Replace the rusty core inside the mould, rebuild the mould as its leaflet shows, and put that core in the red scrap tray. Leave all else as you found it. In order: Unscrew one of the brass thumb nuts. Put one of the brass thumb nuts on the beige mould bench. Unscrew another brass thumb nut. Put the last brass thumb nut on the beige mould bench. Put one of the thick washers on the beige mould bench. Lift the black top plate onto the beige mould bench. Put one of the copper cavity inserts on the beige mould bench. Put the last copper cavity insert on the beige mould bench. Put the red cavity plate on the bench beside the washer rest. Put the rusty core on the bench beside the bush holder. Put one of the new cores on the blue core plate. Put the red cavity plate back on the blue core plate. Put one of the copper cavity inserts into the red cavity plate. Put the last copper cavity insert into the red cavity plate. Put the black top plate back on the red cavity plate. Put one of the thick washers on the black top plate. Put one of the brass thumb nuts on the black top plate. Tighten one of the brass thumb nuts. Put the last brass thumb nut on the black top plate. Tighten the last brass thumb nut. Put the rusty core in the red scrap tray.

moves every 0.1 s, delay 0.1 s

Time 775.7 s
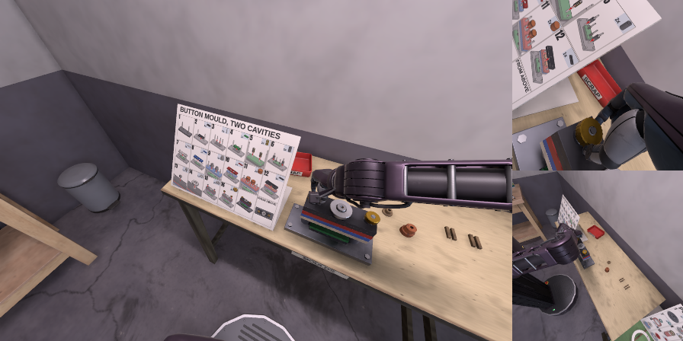C546 R540606329500600501495499600013t509522604i512557605m505538553r492534548l482535544e592535270

R493499499500514500500t512523492r500501499l500500499
R493499499500510500500
R493499499500509500500
R493499499500509501500e492496506
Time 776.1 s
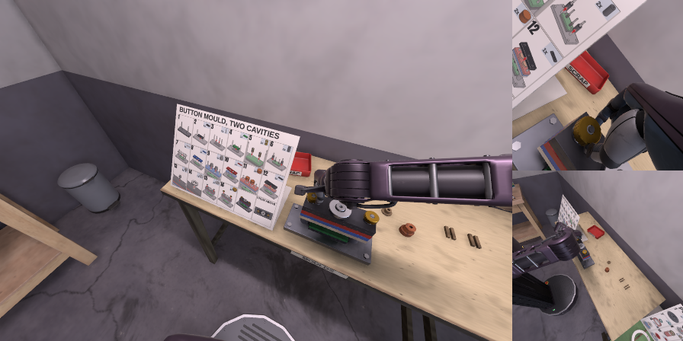C546 R540606329501600500517499599011t508523603i512555605m505538553r491535547l482535543e589536274

R493499499500509501500
R493499499500509500500t515522492r500501500
R493499499500509500500e491496506
R493499500500509500500
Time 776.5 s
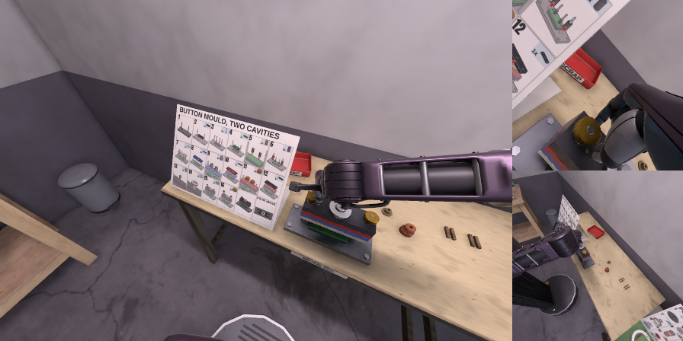C546 R540606329500600500528500596010t507524603i512555605m505538553r492535547l482535543e586535275

R493499500500509500500t517521492e489492506
R497499500500497500500e504502497
hold
hold
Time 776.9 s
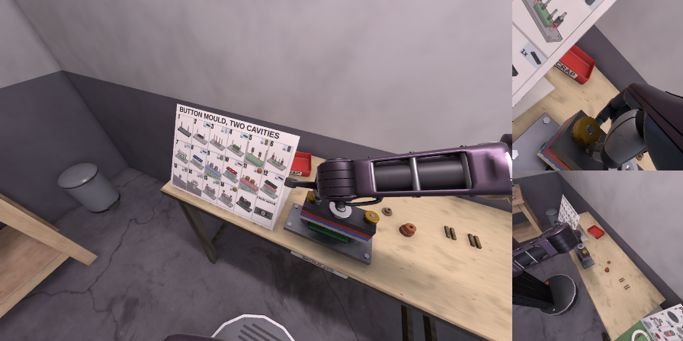C546 R541606329501600500535500594009t507525603i513555604m505538553r492536547l482535543e584533277

R493499501t514520492i503482493
hold
R497500500500500500500
hold
